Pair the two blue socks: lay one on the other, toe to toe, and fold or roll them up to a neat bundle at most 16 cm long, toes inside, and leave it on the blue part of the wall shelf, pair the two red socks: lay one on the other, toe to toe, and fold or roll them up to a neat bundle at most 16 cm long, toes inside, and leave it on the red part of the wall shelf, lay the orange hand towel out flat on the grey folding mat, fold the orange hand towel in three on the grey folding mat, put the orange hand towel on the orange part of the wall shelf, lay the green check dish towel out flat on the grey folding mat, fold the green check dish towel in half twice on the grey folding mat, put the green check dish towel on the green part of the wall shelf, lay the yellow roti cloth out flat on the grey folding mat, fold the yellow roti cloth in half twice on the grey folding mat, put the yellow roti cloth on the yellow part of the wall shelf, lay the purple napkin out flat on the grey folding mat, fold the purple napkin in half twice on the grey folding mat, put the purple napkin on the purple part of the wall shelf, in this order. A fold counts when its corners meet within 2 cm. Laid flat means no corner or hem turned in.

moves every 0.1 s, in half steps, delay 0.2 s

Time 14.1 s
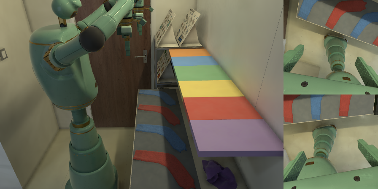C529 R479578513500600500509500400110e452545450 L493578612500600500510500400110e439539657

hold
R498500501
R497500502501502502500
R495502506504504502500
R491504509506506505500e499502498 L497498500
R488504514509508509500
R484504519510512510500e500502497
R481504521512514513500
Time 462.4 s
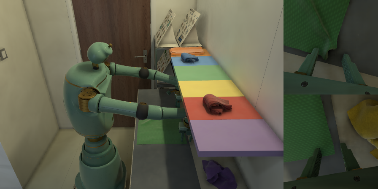C529 R563723507495600507600506498041e496654492 L563723603495600494496506600050e498659634

R496478498498500494507 L500478500500470500504
R496478498 L498476501502466499500e501480522
R496480501498500497500 L498480501500466497500
R494484502498500497500e495478479 L497486500499464498500
R493488500499500496500 L497488500499464498500
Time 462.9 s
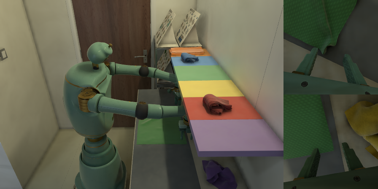C529 R562718507498600505600502498048e494650486 L563718603498600493472506596054e498655639

R494490499499500496500 L500492500502464499500
R496492501498500497504 L500492500502464499505
R496496501498500497500 L498494497499464498500
R496496501 L497494500499464498500
R496496501499500496500 L497494500502464499497
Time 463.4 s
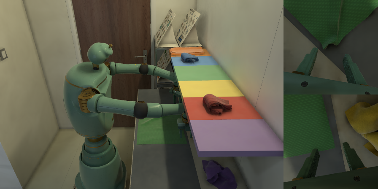C529 R561716507502600503600498498052e493646481 L563716603502600493440506580059e498654643

R496496501 L497496500502466499500
R497496500498500497500 L496496498500466497500e497486507
R496496501 L497494500499466498500
R494496502498500497500 L497496500499466498500
R496496501499500496500 L498498497502468499500
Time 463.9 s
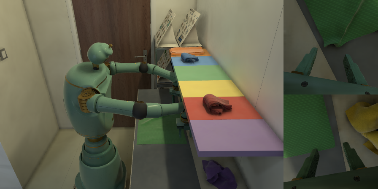C529 R561715507505600502600495498052e492644479 L562715603506600495417508555056e498651645

R497496500 L498496497502470499500
R497498500499500498500 L496496498499470498500
R497498502498500497500 L497496500499470498500
L497498500502472499500
R497496500500500497500 L496498498502474499500
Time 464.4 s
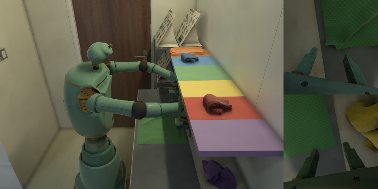C529 R560714508508600500600492498052e491643477 L562714603508600497403509524056e498649645

R497496500499500496504 L496498498500474500500
R497498502 L497498500499476498500
R497498502 L497500500499484498500
L497500500500492500500
hold
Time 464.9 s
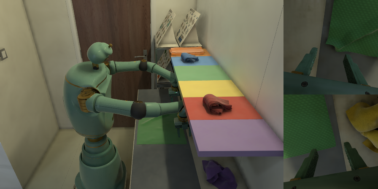C529 R559714508511599500599489498056e491642476 L561714603510600499401510502056e498648645

hold
hold
hold
hold
L477496502500500500494
L455492503501500502500e490480537
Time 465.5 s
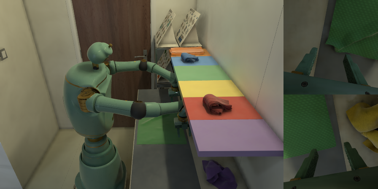C529 R559714508511599500599489498056e491642476 L561714602510600499400510501056e498648645

L445492505501500502493
L441494503500500503500
L439494504498502504494
L435494505501502504500
L428494503501500504494
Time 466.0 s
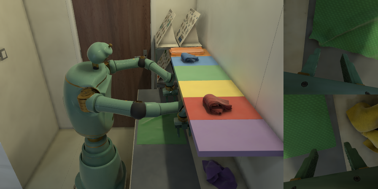C529 R559714508510599500599490498056e491642476 L545713604508600499400508502037e494644657

L424496500499500506500
L428500500499500506494
L431504500502500506500e490486520
L433508499500500507494
L433512499500500507500
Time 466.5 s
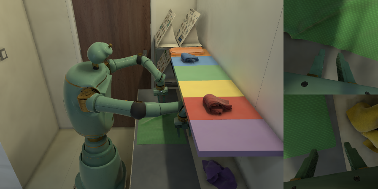C529 R559714508510599500599490498056e491642476 L528713604505600500400505501025e490640665

L437512498500500507494
L440512496
L446514497501500504495
L453514499501500504500
L471508501500500503497
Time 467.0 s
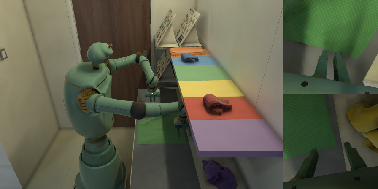C529 R559714508510599500599490498056e491642476 L510717603500600500400500501007e488640669

hold
hold
hold
hold
L493506500
